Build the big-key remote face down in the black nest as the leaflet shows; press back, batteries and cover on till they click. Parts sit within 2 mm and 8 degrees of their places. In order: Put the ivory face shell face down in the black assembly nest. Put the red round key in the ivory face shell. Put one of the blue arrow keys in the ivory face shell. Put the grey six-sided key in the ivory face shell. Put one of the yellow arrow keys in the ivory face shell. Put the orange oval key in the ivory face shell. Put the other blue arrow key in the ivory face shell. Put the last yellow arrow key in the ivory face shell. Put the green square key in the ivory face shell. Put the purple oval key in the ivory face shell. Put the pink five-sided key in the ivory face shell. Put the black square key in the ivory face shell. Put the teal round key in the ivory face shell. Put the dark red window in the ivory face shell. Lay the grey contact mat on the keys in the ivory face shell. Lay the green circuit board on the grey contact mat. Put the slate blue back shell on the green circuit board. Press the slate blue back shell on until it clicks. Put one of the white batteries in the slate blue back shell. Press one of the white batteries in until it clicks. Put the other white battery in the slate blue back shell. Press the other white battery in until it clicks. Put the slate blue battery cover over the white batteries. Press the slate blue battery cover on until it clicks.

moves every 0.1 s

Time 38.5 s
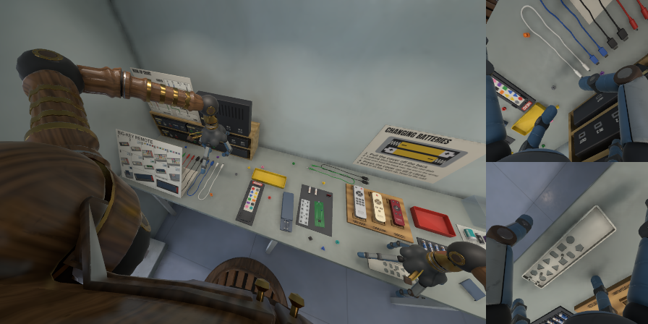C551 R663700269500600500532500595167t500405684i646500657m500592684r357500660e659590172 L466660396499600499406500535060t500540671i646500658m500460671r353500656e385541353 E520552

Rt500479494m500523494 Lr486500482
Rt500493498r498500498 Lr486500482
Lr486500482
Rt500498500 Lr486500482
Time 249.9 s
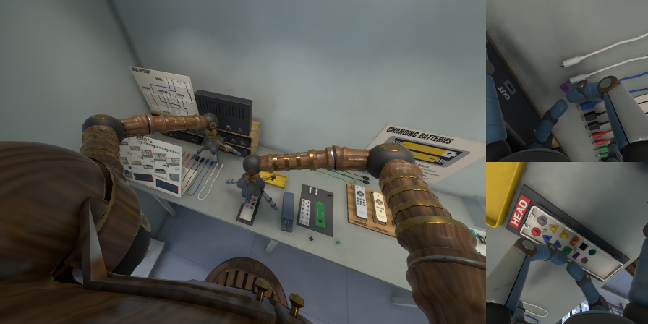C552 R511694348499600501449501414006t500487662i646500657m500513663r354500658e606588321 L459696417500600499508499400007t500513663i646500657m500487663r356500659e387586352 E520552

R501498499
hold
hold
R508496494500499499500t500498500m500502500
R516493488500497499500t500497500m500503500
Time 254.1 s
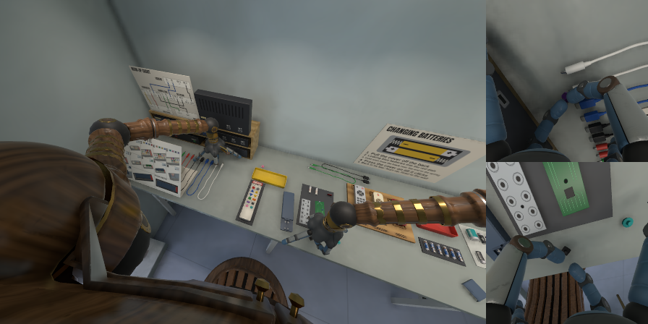C551 R583696298500600500517500401016t500482662i646500657m500518663r354500658e662562273 L460703417500600500508500400006t500512663i646500657m500487663r356500660e389590353 E520552

Lm500505500
Lt500500499m500501499
Lt500498498i498500502m500504496r498500498
Lt500497497i493500506m500506495r503500502
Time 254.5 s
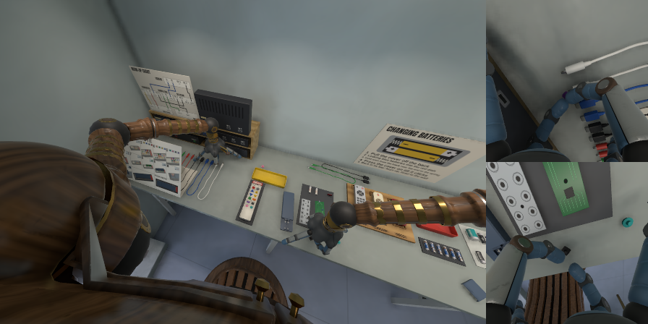C551 R583696298500600500517500401016t500482662i646500657m500518663r354500658e662562273 L460703418500600500508500400001t500510663i646500657m500490663r357500660e389590353 E520552

Lm500505497r506500505
Li492500506r506500505
Li492500506r504500503
Li492500506r503500502
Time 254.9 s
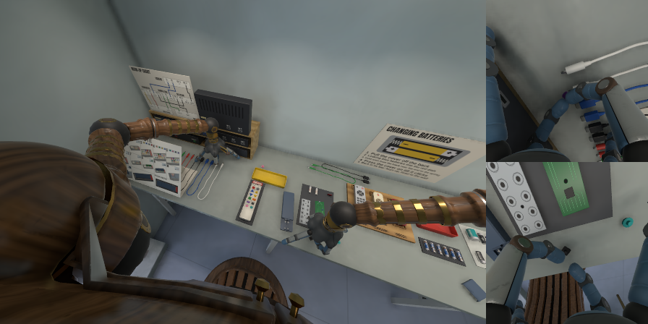C551 R583696298500600500517500401016t500482662i646500657m500518663r354500658e662562273 L460703418500600500508500400001t500510663i637500665m500490663r365500667e389590353 E520552

Li492500505
L500500499i492500505r502500502
Li493500504r503500502
Li492500504
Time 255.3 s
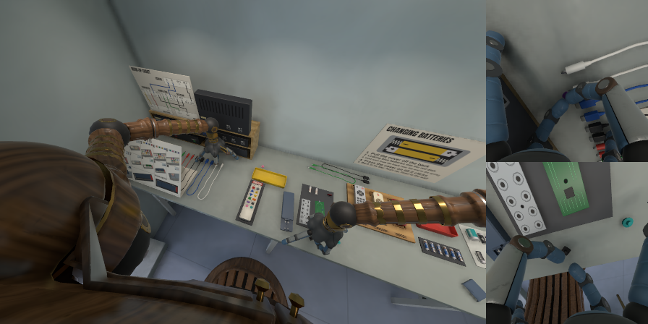C551 R583696298500600500517500401016t500482662i646500657m500518663r354500658e662562273 L460703418500600500508500400001t500510663i628500671m500490663r368500669e389590353 E520552

L500498499i493500504r501500500
L500495499
L500493499
L500491499
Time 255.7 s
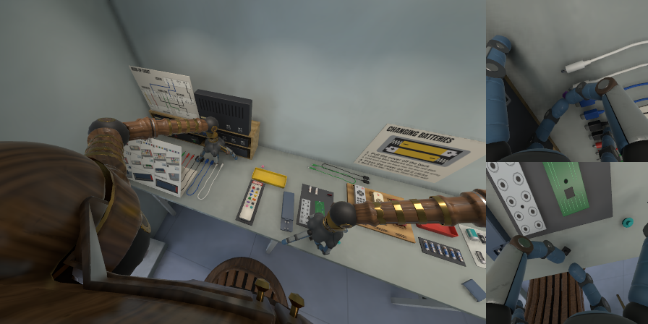C551 R583696298500600500517500401016t500482662i646500657m500518663r354500658e662562273 L460701418500600500508500400001t500510663i621500675m500490663r374500673e389589353 E520552

L500490498
L500489496
L501488495e499492501
L502488494e500492501
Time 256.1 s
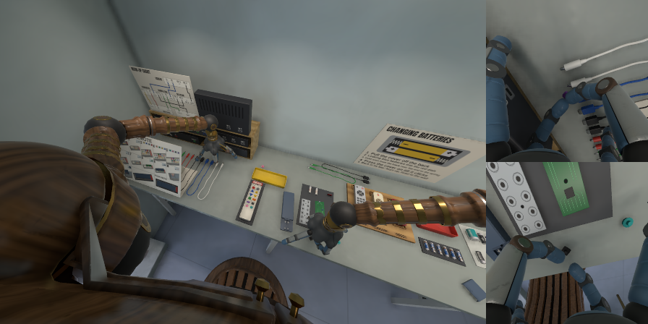C551 R583696298500600500517500401016t500482662i646500657m500518663r354500658e662563273 L460697417500600500508500400001t500510663i621500675m500490663r375500673e387586352 E520552

L503489493e499494501
L503491492e499496501
L502494495
hold
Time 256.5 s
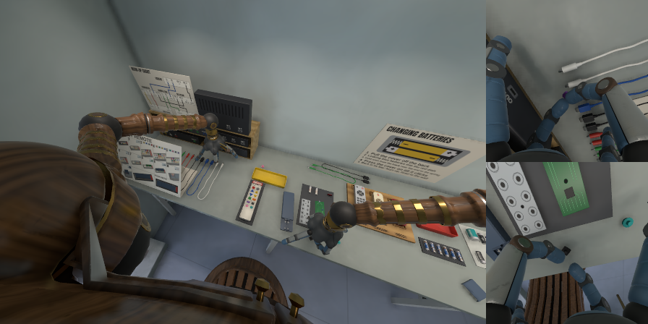C551 R583696298500600500517500401016t500482662i646500657m500518663r354500658e662562273 L461693414500600500508500400001t500510663i621500675m500490663r375500673e386584352 E520552

hold
L504496492500501500500
L508493483500503500500
L512490475500504500500
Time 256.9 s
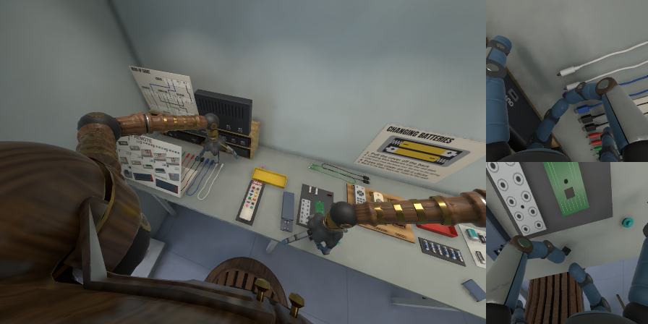C552 R583696298500600500517500401016t500482662i646500657m500518663r354500658e662563273 L463692411500600500506500400001t500510663i621500675m500490663r375500673e385583352 E520552

L516490470500504500500
L520494465500505500500e501497501
L523498462499506500500e504499503
L526499460499506500500e507503504
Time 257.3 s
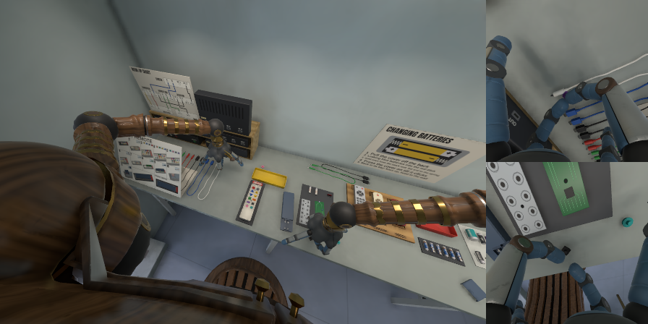C551 R583696298500600500517500401016t500482662i646500657m500518663r354500658e662563273 L471690397500600500499500400001t500510663i621500675m500490663r375500673e384582352 E520552

L528499458499505500500e509505505
L529499457500505500500e511506507
L530500456500505500500e514507508
L531500456499505500500e517509509
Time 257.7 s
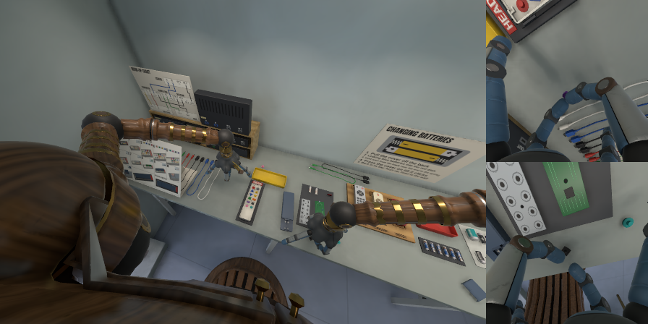C551 R583696298500600500517500401016t500482662i646500657m500518663r354500658e662563273 L483690378500600501491501400001t500510663i621500675m500490663r375500673e388584354 E520552

L530500458499505500500e520509510
L529502459499505500500e522511510
L529501461500505499500e523512510
L527502464500505499500e524512510
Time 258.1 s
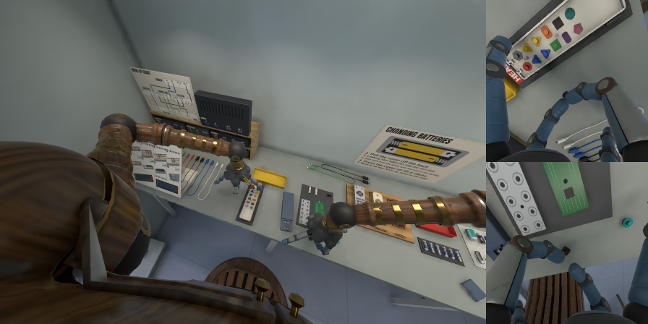C551 R583697298500600500517500401016t500482662i646500657m500518663r354500658e662563273 L497691361500600500483500401001t500510663i621500675m500490663r375500673e397589358 E520552

L524502466499505500500
L521503470499505500500
L518504474500505500500
L513505481500504500500
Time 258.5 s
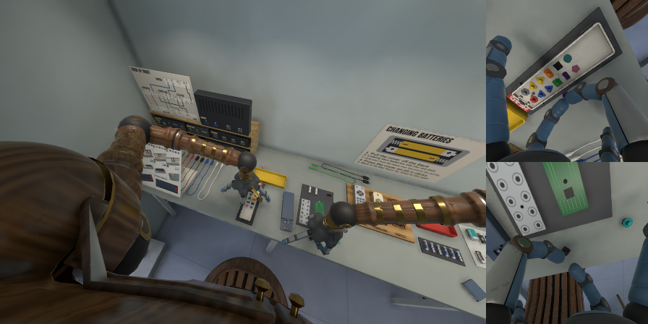C551 R583696298500600500517500401016t500482662i646500657m500518663r354500658e662563273 L506692348500600500476500403001t500510663i621500675m500490663r375500673e407594362 E520552

L509507486500503500500
L505512491
L503514495500501499500e506507499
L501510498
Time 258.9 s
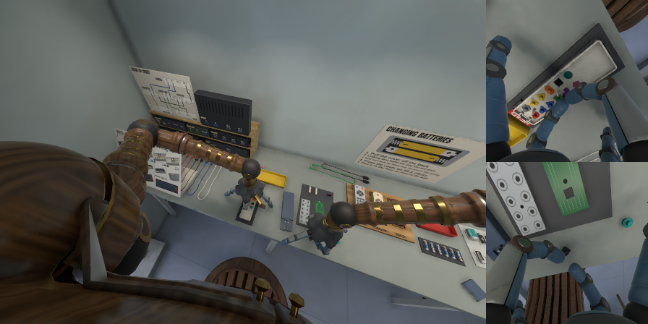C551 R583696298500600500517500401016t500482662i646500657m500518663r354500658e662563273 L509697344500600500473500404001t500510663i621500675m500490663r375500673e411598362 E520552

hold
hold
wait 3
L499499500
hold
